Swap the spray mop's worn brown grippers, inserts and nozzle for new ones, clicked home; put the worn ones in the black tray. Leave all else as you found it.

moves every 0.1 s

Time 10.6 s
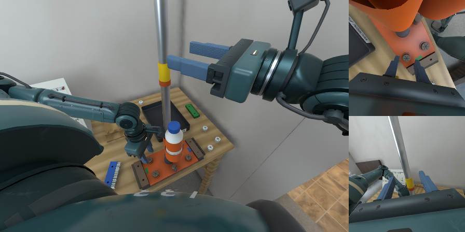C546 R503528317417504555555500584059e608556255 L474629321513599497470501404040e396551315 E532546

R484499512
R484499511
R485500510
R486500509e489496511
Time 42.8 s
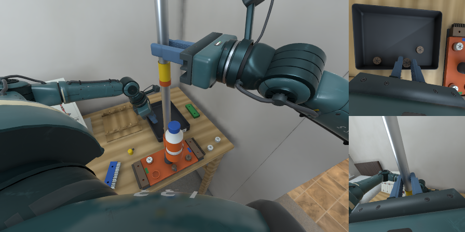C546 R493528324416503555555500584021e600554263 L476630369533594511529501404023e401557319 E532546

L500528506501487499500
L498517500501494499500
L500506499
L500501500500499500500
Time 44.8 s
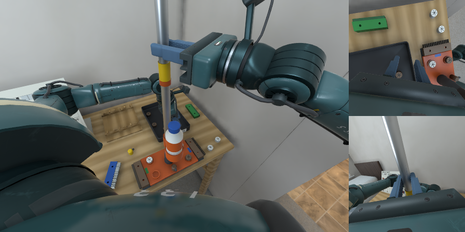C546 R493528324416503555555500584021e600554263 L508625361534594501502500400041e418566328 E532546

L561506483500521499500
L560508482500521498500
L558509481499520498500
L553511483500518498500
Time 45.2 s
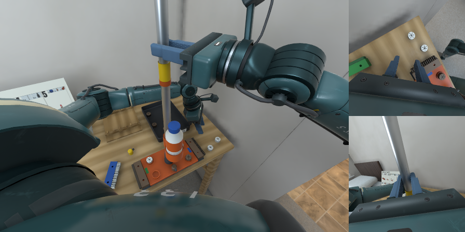C546 R493528324416503555555500584021e600554263 L533629353534593489472500404041e441573333 E532546

L547511485500516497500
L535510489500512497500
L524507493500508498500
L515505496500505499500
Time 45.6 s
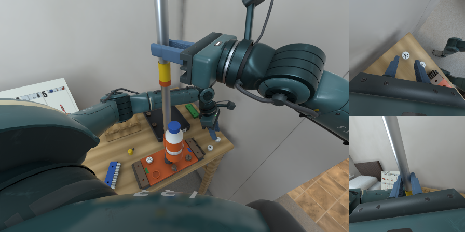C546 R493528324416503555555500584021e600554263 L547632349535592484456501410041e456576333 E532546

L510503497500503499500
hold
hold
hold
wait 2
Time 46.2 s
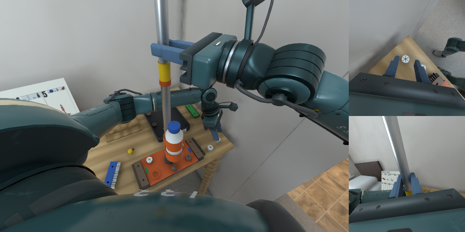C546 R493528324416503555555500584021e600554263 L549633348535592483455501411041e459576332 E532546

L503507500500500500496
L506514500
L506517499
L504515499
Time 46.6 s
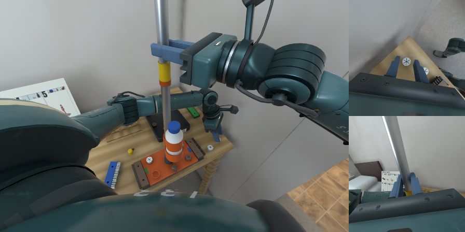C546 R493528324416503555555500584021e600555263 L551637348535592483455501411037e461578331 E532546

L502509499
hold
hold
L500500500500500500463
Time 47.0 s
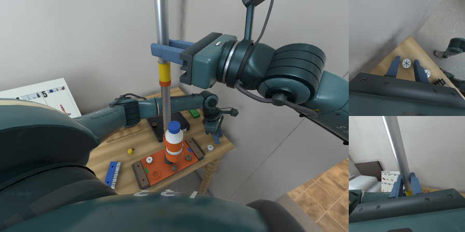C546 R493528324416503555555500584021e600554263 L551640348535592483455501411037e462579331 E532546

hold
hold
hold
hold
hold
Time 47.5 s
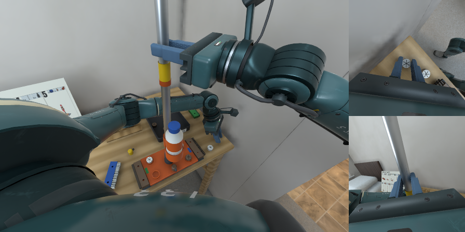C546 R493528324416503555555500584021e600554263 L551640348535592483455501411023e462579331 E532546

L498489501
L494479501
L478473502501500499500
L461475501e456488507
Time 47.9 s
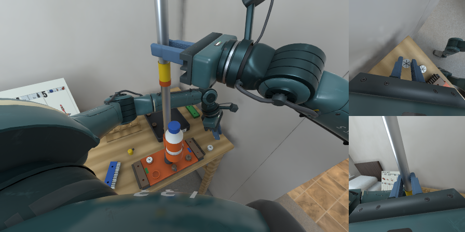C546 R493528324416503555555500584021e600555263 L547632348536592484455502411023e456577333 E532546

L447478501501501499500e444486504
L440481499501502499500
L436486496502502499500
L435489493502502499500
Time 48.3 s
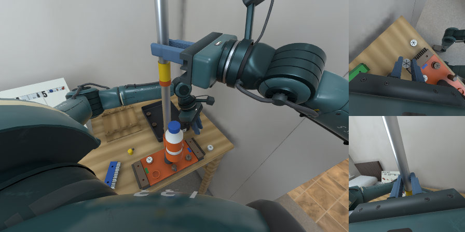C546 R493528324416503555555500584021e600554263 L523624348537592486454506412023e431570332 E532546

L434494488502502499500
L434497485502502500500
L437499478501503500500
L443500470500503501500
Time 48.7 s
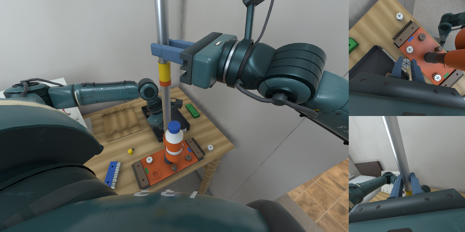C546 R493528324416503555555500584021e600554263 L496622342538592488451509413023e405560322 E532546

L453505457498503502500
L466510447497503503500
L482514443496502503500
L496516446495502502500
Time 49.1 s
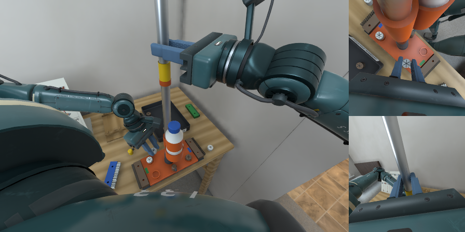C546 R493528324416503555555500584021e600554263 L481625321534593484448505415023e393548312 E532546

L505516459
L509514472498501500500
L509510484
L505507491
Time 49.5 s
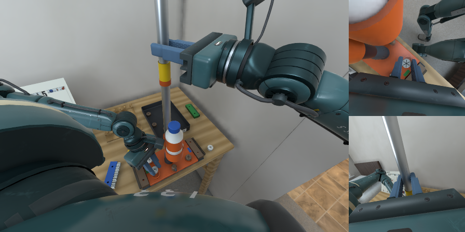C546 R493528324416503555555500584021e600554263 L484631307533592480446501416023e395553313 E532546

L502504496
hold
hold
hold
L500500501
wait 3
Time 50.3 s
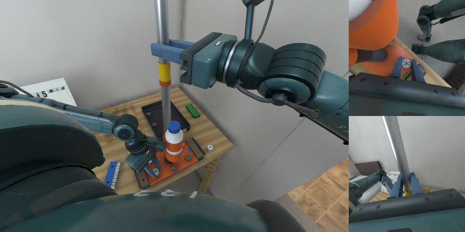C546 R493528324416503555555500584021e600554263 L484632306533592480446501416023e395554313 E532546

L500503500
L499507499
L499509499
L499508500
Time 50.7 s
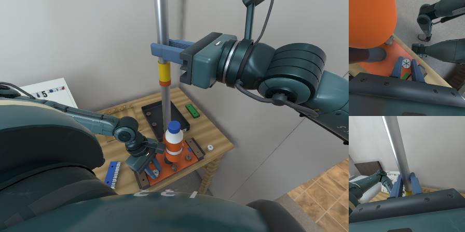C546 R493528324416503555555500584021e600554263 L484635306533592480446501416023e396555313 E532546

L500508500
L500510500
L500507500
L500507500500500500500
hold
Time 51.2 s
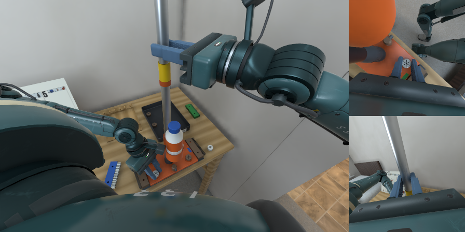C546 R493528324416503555555500584021e600555264 L484636306534592480446501416023e396556313 E532546

hold
L500503500
L500500500500500500515
L500500500500500500513
hold
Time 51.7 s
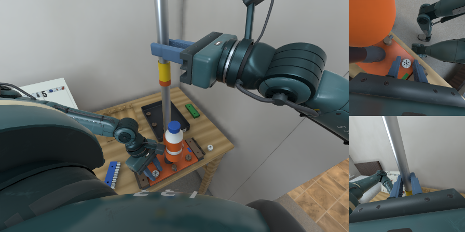C546 R493528324416503555555500584021e600554263 L484635306534592480446501416032e396556313 E532546

hold
L500498500
L498491501
L494483505500501500500
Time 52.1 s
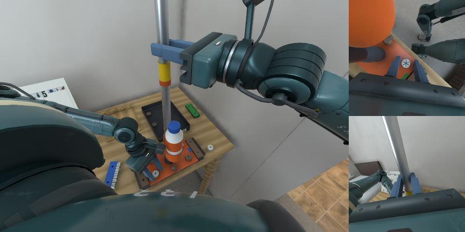C546 R493528324416503555555500584021e600554263 L483634306534592480446501416036e395555313 E532546

L488480513501504500500
L483480523501508500505
L485481536502516501500
L494481545503524501500
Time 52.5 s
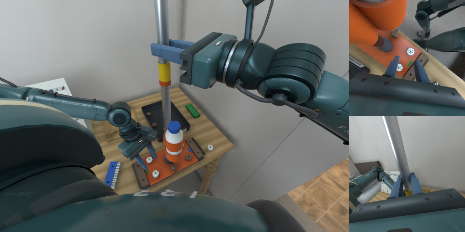C546 R493528324416503555555500584021e600554263 L478625316530593478436503423041e393547311 E532546

L514483545503529502500e527525525
L532485540502532503500
L544490532501534503500
L548495524501535502500
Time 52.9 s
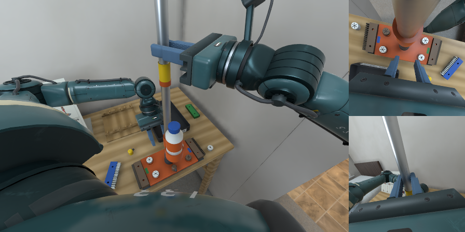C546 R493528324416503555555500584021e600555263 L489619332516594470409502459041e409561324 E532546

L548501511501536501500
L545508498500536501500
L539516485498531501500
L532521478497525500500
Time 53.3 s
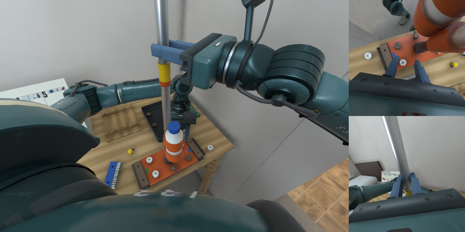C546 R492528324416503555555500584021e600555263 L507622332497594465400500509041e436570333 E532546

L522520478497518500500
L513515482498512500500
L507509488499507500500e510503500
L504505492499503500500e505500501
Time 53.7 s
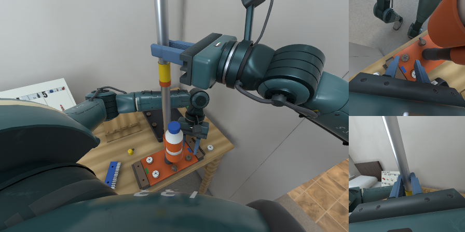C546 R493528324416503555555500584021e600555263 L514628325490592463404501529041e446574333 E532546

L502503496499501500500
hold
L500500500
hold
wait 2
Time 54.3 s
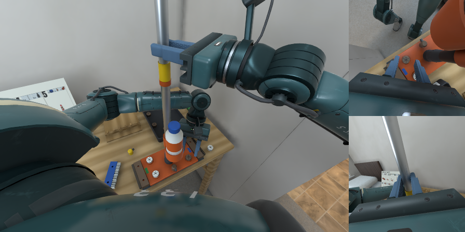C546 R493528324416503555555500584021e600555263 L515629323489592462405501530041e447574334 E532546

L500508499500500500496
L499516497
L499518496
L499514496
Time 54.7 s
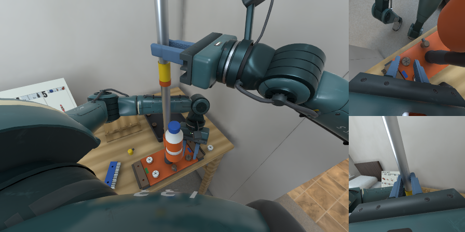C546 R493528324416503555555500584021e600555263 L515634322489592462405501530037e447576332 E532546

hold
L500502499
L500500500
L500500500500500500464
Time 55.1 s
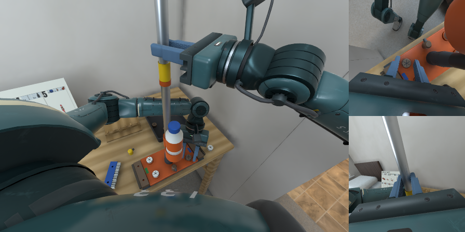C546 R493528324416503555555500584021e600555263 L514636322489592462405501530037e447577332 E532546

hold
hold
hold
hold
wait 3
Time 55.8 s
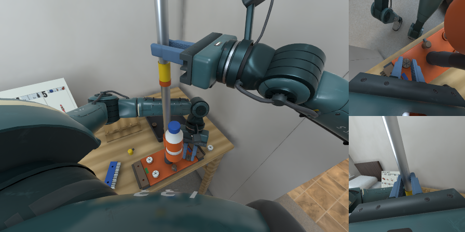C546 R493528324416503555555500584021e600554263 L514636322489592462405501530023e447577332 E532546

L500495501
L500489503
L497482509502500499500
L491481516504500499500
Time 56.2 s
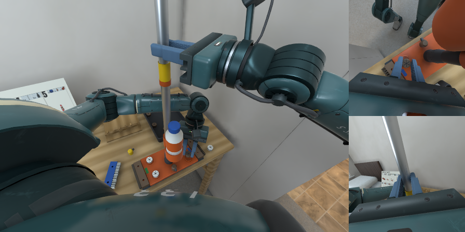C546 R493528324416503555555500584021e600555263 L514630324490593464405501530023e446575333 E532546

L483483528507499498500
L476487540510499497500
L471490549514500496500
L468492554516500496500
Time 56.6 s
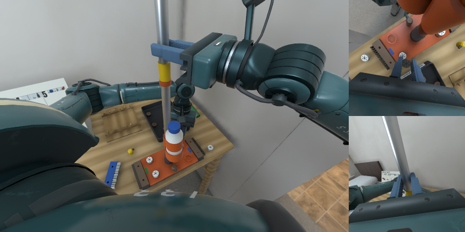C546 R493528324416503555555500584021e600555263 L503625342495598480404501529023e435568334 E532546

L467496555517500496500
L466500554519500495500
L467506554521500494500
L469512553522500494500
